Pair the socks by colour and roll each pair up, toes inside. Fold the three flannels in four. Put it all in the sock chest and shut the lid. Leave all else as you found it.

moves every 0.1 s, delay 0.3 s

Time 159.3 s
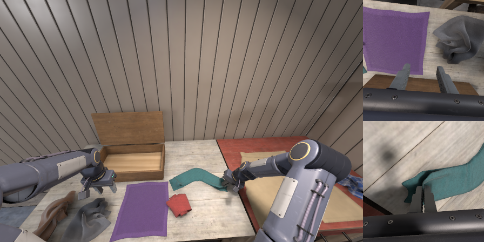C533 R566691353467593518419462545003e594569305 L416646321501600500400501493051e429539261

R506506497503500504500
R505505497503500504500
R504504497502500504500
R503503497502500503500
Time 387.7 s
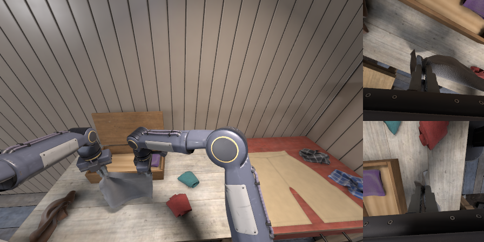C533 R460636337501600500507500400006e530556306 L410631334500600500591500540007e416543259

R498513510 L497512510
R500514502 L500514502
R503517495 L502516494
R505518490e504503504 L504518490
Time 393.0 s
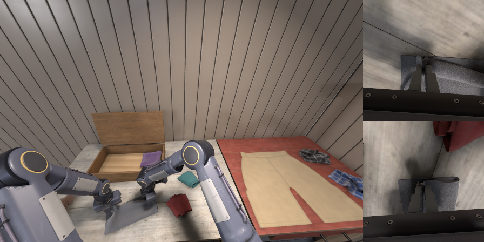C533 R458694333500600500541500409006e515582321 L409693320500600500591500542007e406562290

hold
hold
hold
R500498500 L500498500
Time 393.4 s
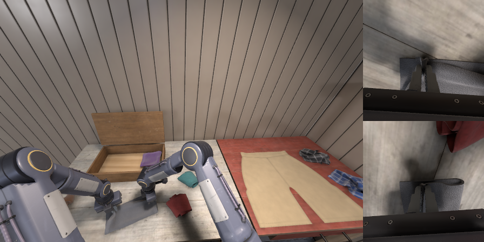C533 R458696334500600500541500409006e514583322 L409696320500600500591500542007e405564292

R499496500 L500496500
R498492501 L499493500
R498489502 L499490500
R497488502 L499489500
R498490501 L500491500
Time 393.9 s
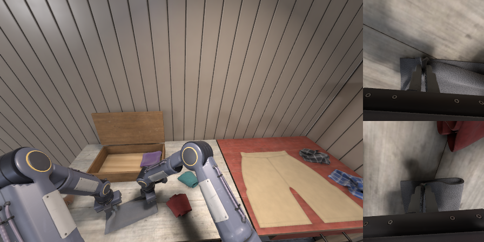C533 R457695334500600500541500409006e514583322 L409695320500600500591500542007e405563291

R498492501 L500493500
R499494501 L500495500
hold
hold
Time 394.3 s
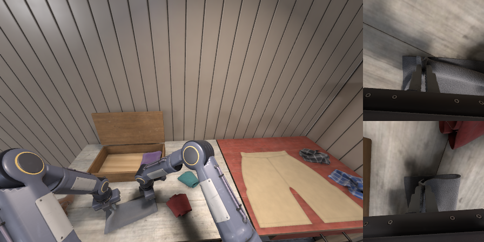C533 R456690335500600500541500409006e515582321 L408691321500600500591500542007e405561288

hold
R501500500503500501500 L501499500500500501500
R500500501507500503500 L501499500499500503500
R500499501511500505500 L500499500498500504500
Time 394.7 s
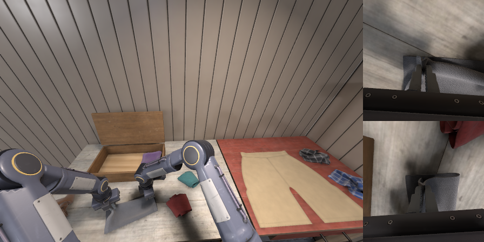C533 R456689335500600500541500409006e515581321 L408690321500600500591500542007e405560287

R500500502514500506500 L500499500498500505500
R500500501516500507500 L501500500498500505500
R500500500516500507500e478481470 L501500499497500506500
R501500500516500507500 L500500499497500506500
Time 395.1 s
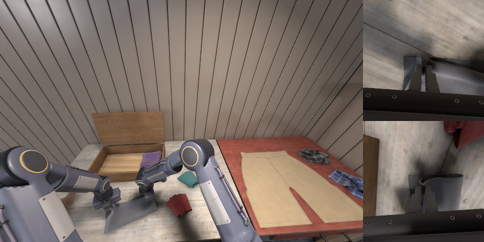C533 R455690336495599512540513409006e514578318 L408690321496600498591504541007e407560289

R501501500516500507495 L501500500498501506500
R501500499512500506500 L501500499498500505500
R502503497508500504500 L501500498499500504500
R503504498506501503500 L502500499499500503500
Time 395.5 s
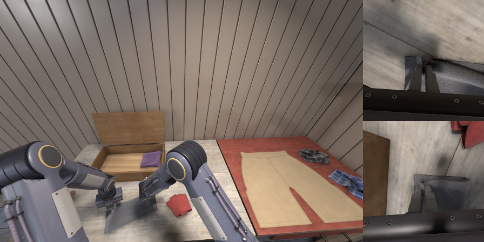C533 R455690337485593534538537415006e504570305 L408691321488599494590513541007e412560293

R504502497505501502500 L502502499499500503500
R504500495e464533433 L502504498498500504500
R504502496503500502500e479528457 L503505497498500504500
R506505496503500501500e487522473 L503506497499500503500
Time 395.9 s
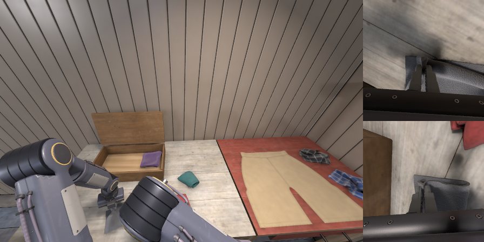C533 R456692336480587545536549420004e484571278 L408691321483598493590518540007e417560296

R505504496e491517481 L503505497499500502500
R504502496501500501500e494512487 L502503497499500502500
R503502498e497507494 L502502498
R502501499501500500500e499504498
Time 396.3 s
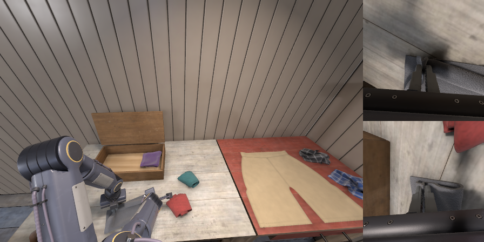C533 R457693334479585548535552422004e473583256 L409694320479597491589523540007e421562301

hold
hold
hold
hold
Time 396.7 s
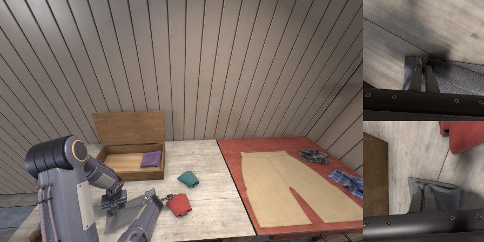C533 R458694334478585548535553423004e472586253 L409694320478597490589524540007e422563302

hold
R502499500
hold
R502500499 L501499499500500501500
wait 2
R500499502500500500510 L498500498500500500505
R499498504500500500522 L496500497500500500519
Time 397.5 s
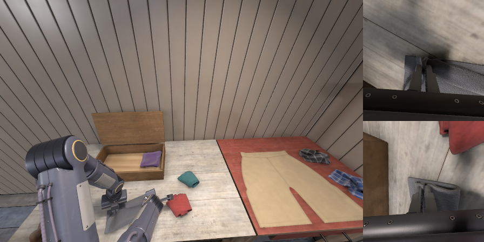C533 R458694334478585549535553423004e472586252 L410694320478597490588524540007e422562302

R499497506 L493499497
R499495507500501500536 L492497496500500501534
R498493505 L494496496
R499490503500500500515e505490507 L497494497500500500513
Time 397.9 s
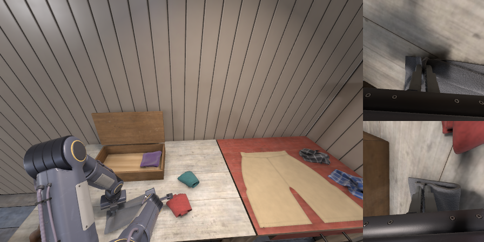C533 R457694335478585548535553423007e472586254 L408694320478597490589524540009e422563302

R500485501e509484506 L499487498
R501481499e516474513 L500480499
R503484498498501500500e519471520 L502482499500498500500
R502488499497502500500e515480516 L502488499501496499500
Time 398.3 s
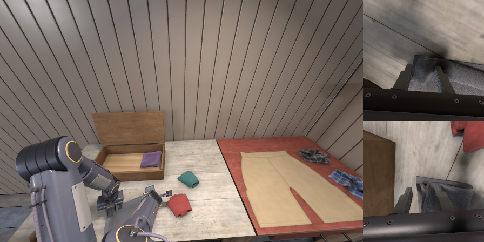C533 R457691337479585548534553422043e474582258 L406693318478597490588524540043e420562300

R500490500497503500500e502496497 L502491500501495499500
R501491499495504499500 L502491499502493498500
R504490498491507498500 L504489499503489497500
R507490499488509497500 L506490499504485496500
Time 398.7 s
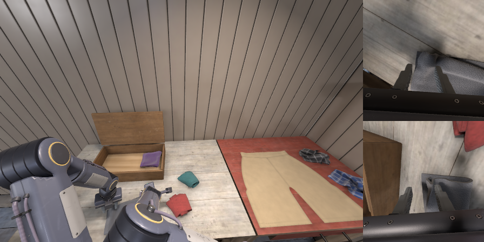C533 R457684337480586546533551420043e481572264 L406686318479597490587523543043e419557294

R509490500486511497500 L508490500504483496500
R511491501486511497500 L510491500504482496500
R512492501486511497500 L511492499505483495500
R512492500486510498500 L511493498505483495500
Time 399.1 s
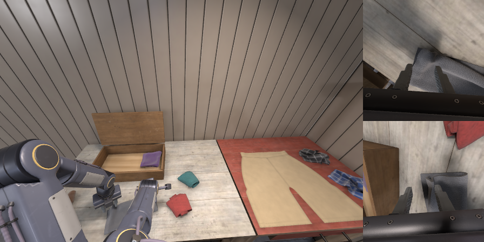C533 R458681337487593536526538411043e477577256 L408683318485599491579517559043e417555290

R512492500487510498500 L511493498504483496500
R512492499487510497500 L511493500504483496500
R513492499487511497500 L510494500504483495500
R512492498489510498500 L509495499504483496500
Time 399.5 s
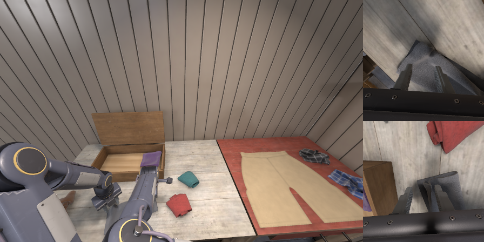C533 R463678337495598517512518402043e476579260 L412680318494600495562508578043e416552285

R512492499493510499500 L509495498502482498500
R512493498498509500500 L509494498501482500500
R513493498500509500500 L507494498500482500500
R514492498500509500500 L507494498500482500500
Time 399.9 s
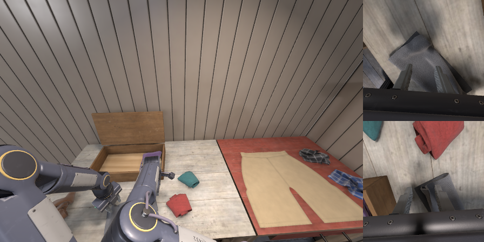C533 R468674337500600501497501400043e477579268 L415677318500600500541500591043e416550281

R515492497500509500500 L507495498500482500500e510497500
R515493496500509500500 L507495498500483500500e511497500
R516493496500509500500 L507495498500483500500
R517493495500508500500 L507496498500482500500
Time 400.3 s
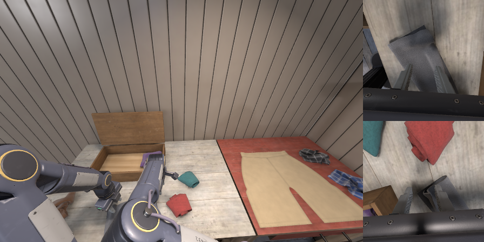C533 R473671337500600500483500401043e478577268 L418675318500600500515500599043e419548279

R518494494500509500500 L507496499500482500500
R519494494501509500500 L507496498500482500503
R519494494500509500500 L507496498500482500500
R520493492500509500500 L507496498500482500500
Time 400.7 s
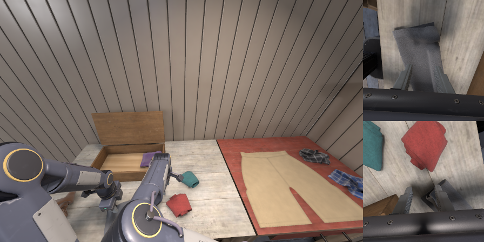C533 R480668335500600499471499404043e479574266 L421673317500600500488500599043e423547279

R521494492500509500500 L507496498500482500500
R521495491500509500500 L507497498500482500500
R522495491500509500500 L507497498500482500500
R522495491500508500500 L507497498500483500500
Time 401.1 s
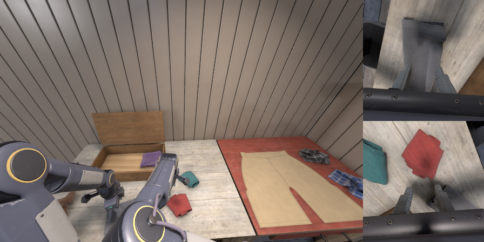C533 R488666333500600500458500409043e481571264 L423672317500600500463500593046e425545278

R520495491500508500500 L506498498500485500500
R517496493500507500500 L505498498500487500500
R513498494500505500500 L504499498500490500500
R509499496500503500500 L503499499500493500500
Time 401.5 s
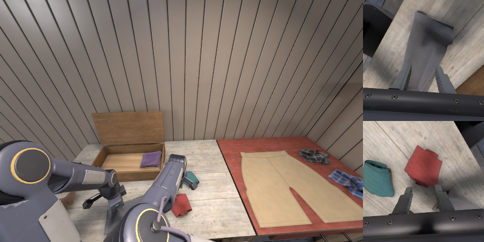C533 R496664329500600500447500415043e483568262 L426671317500600500440500580046e428544278

R505499497
hold
R501499499
hold
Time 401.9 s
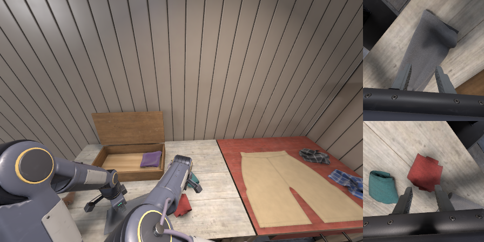C533 R501663327499600500441500419043e484567261 L427671316500600500430500571046e430544278

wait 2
R500500500
R498502501501500502500
R494504503501499506500
R490506505502498510500
R487506509504498513500
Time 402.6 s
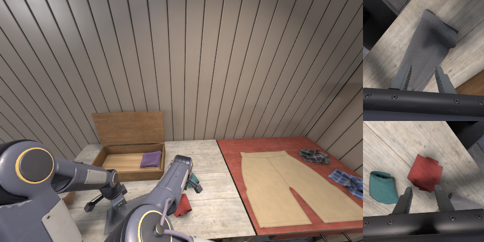C533 R501663327500600500442500419043e484566261 L427671316501600500430500572046e430544278

R485506511506499514500
R484505514508500516500e521484522
R485503517509501517500e527480525
R488499521511503516500e533480527
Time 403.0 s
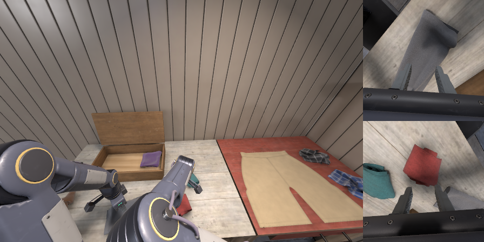C533 R497666330487599503444495418043e487564266 L427671316501600500430500572046e430544278

R493496523512506514500e536481525
R500493523513509512500e539481524
R508492522512512509500e544482523
R517492519510514505500e547483521
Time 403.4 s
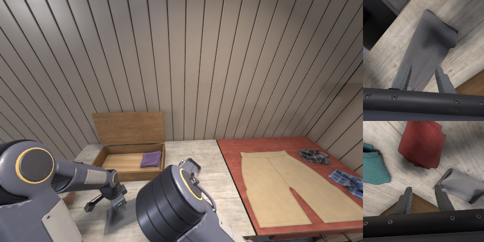C533 R490667337465592516444493418043e498556276 L427671316501600500430500572046e430544278

R524493513507514501500e549485516
R530495505504514498500e551486512
R536496499500514494500e550489507
R543497498497513489500e545490502
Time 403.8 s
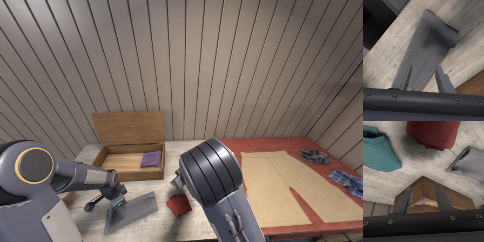C533 R492665347458583537432498427043e516549285 L427671316501600500430500572046e430544278

R546497498494510485500e534493498
R545498494491508484500e527495496
R540497487488506485500e523496495
R534496481486504487500e521497494
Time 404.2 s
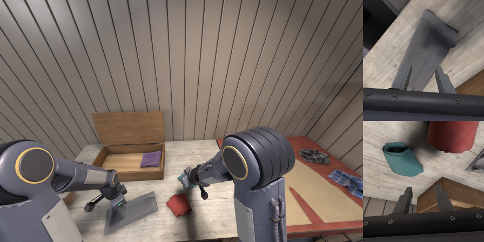C533 R507663348473585545419505442043e536544288 L427671316500600500430500572046e430544278

R526494477484502491500e519497494
R520493475484501494500e517498494
R513493474485500497500e514498495
R509493476486499499500e512499495
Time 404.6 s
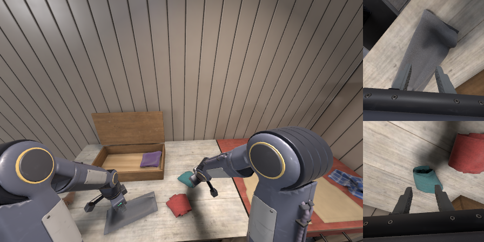C533 R524662344496595532416514448043e547542286 L427671316500600500430500572046e430544278

R505493479488498500500e509499496
R503494483491498501500e507499497
R502495488494499501500
R501497493496500500500
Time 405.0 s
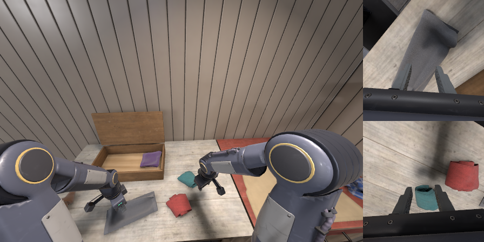C533 R530659334501599510416507446043e553541283 L427671316500600500430500572046e430544278

hold
hold
hold
hold
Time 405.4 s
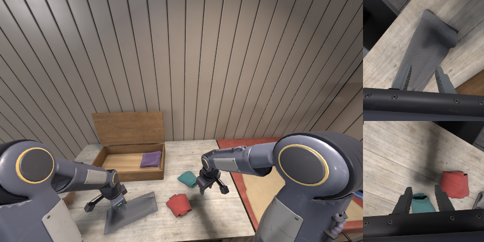C533 R531657328500600500417500444043e556540282 L427671316500600500430500572046e430544278

L501499499500497501500
L502499499500493501500
L503500498500488500500
L504500498500485500500
L504499498500483500500
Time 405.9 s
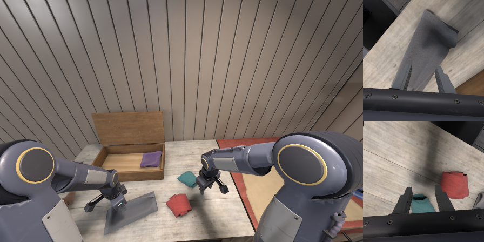C533 R531657328500600500417500444043e556540282 L427671316500600500429500570046e430544278

L504498499500483500500
L504499499500483500500
L504499499501483500500
L504499498501483500500
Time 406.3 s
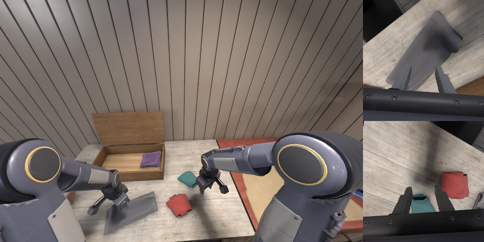C533 R531657328500600500417500444043e555540282 L428671316500600500416500554046e433543279

L504499498500483500500
L504499499500483500500
L504499499500483500500
L504499498500483500500
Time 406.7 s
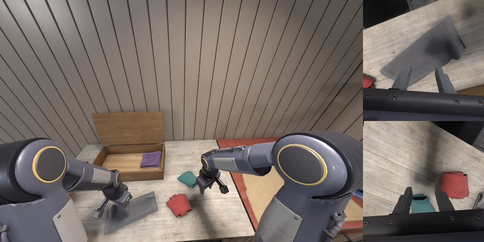C533 R531657328500600500417500444043e555540282 L430671316500600500405500532046e436543279

L504500498500483500500e512500502
L504500499500483500500e512500503
L504499499500483500500e511500502
R500499499 L504499499500483500500
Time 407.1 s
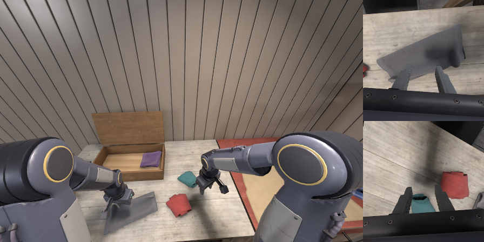C533 R531657328500600500417500444043e555540282 L431671315500600500400500506046e439543279

L504499498500483500500
L503499498500485500500
L503499498500487500500
L502499499500490500500
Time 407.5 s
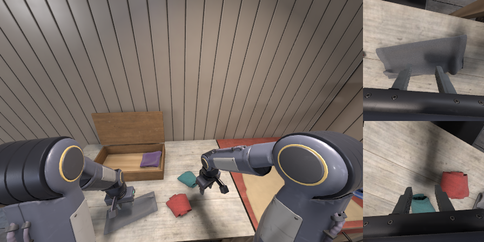C533 R531657328500600500417500444043e555540282 L433671315500600500402500481046e444543280

L502499499500493500500
hold
hold
hold
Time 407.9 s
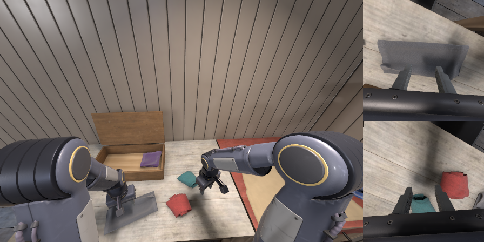C533 R531657328500600500417500444043e555540282 L434670315500600500407500462046e447543280

hold
L500500499
L499500499
hold
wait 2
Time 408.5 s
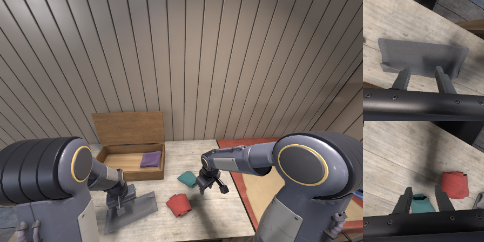C533 R531657328500600500417500444043e555540282 L434670315500600499408499460046e447543280

L501508499501500500509
L501519498501500500527
L501530498
L500535499500500500540
L501535498500499500533
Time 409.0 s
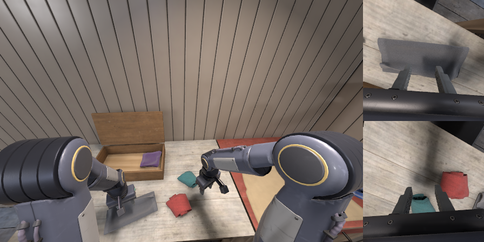C533 R531657328500600500417500444043e555540282 L434672315500600500408500460046e447543282

L501530498501500500526
L501523498501500500500
L501518498
L501513498
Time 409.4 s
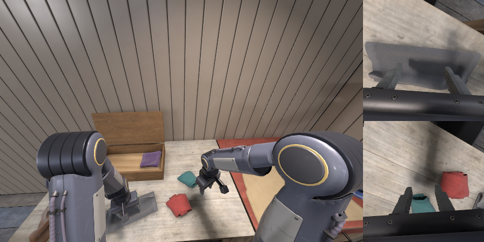C533 R531657328500600500417500444043e556540282 L434686314499600500409499459088e444551296

L500509498
L500504499
L500502499
hold
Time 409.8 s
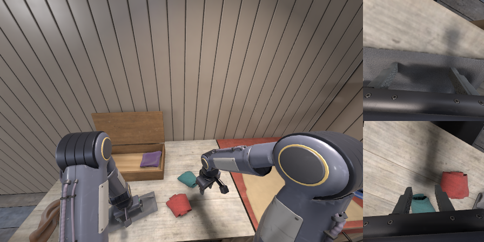C533 R531657328500600500417500444043e556540282 L435694314499600500409500459100e441558304

L500500499
hold
hold
L501500498
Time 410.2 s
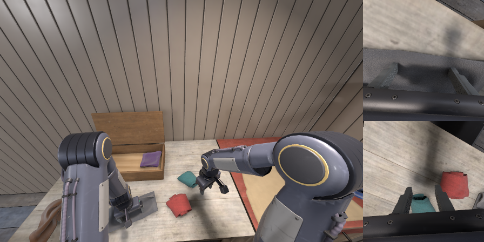C533 R531657328500600500417500444043e556540282 L435696314499600501409500459100e440560305

L502500496
L502499494
L503499494
L503500493
L503500492
L503499492500500499500
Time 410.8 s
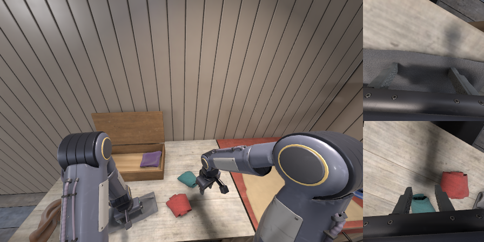C533 R531657328500600500417500444043e556540282 L435696313499600501409500459100e440559305

L503499493
L503500493
L503500493
L503500493
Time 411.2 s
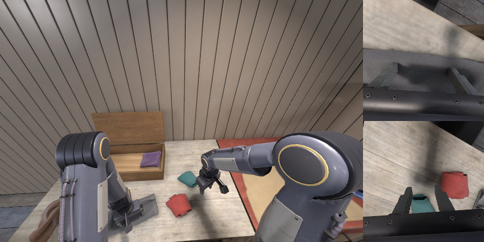C533 R531657328500600500417500444043e555540282 L437696310500600501409500459100e439559304

L502500494
L502500495
L501499497
hold
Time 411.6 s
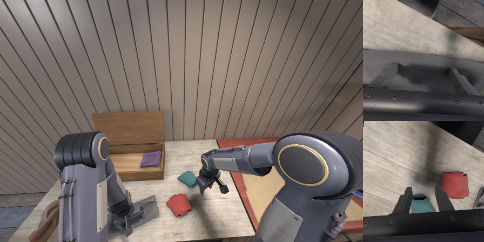C533 R531657328500600500417500444043e556540282 L438696307500600501409500459100e438559304

hold
L500500499
hold
L500499499500500500497
L500498499499500500496
L500495499499500500507
L500491500
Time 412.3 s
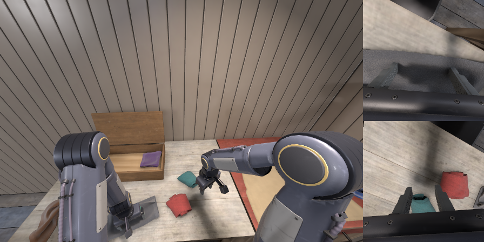C533 R531657328500600500417500444043e556540282 L438696306500600501409500459100e438559304

L500488501500500500490
L499486501500500500490
L498484503500500500472
L497482506
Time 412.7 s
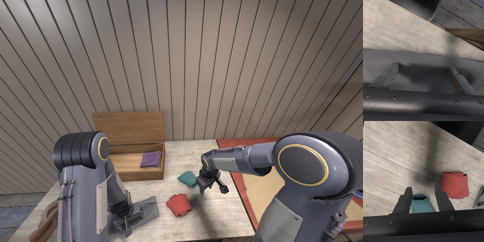C533 R531657328500600500417500444043e556540282 L438694306500600500409500459096e440557302

L496482509500500500480
L495482510
L495484510500501501494
L496487509
